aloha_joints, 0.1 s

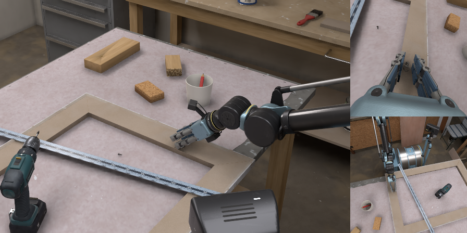R joints -88 1 119 -2 43 1, 282 682 49, 3 73 -68, 100 -4 0, 26. Camera -874 -54 1044, 69 46 -55, 56 -83 1
[-1.542, 0.019, 2.071, -0.033, 0.746, 0.023, 0.22]

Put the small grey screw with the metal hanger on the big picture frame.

[-1.545, 0.020, 2.063, -0.031, 0.745, 0.021, 0.27]
